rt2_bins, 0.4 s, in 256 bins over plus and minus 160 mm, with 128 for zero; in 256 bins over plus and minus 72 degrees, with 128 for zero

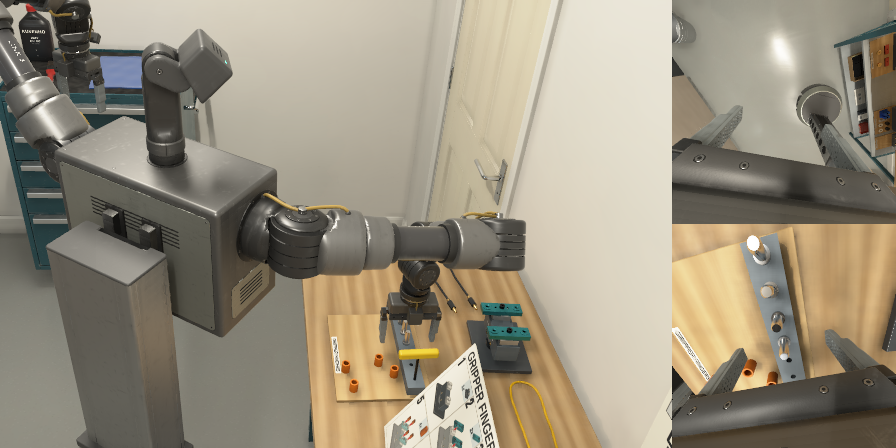R 420 -366 57, 0 0 -100, 56 -83 0, 109. L 345 530 446, 0 0 -100, 0 -100 0, 110. Base. Camera -740 -729 1201, 74 37 -57, 48 -87 6

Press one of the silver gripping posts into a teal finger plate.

0 128 129 126 128 128 128 2 128 128 128 128 128 128 0 128 128 128
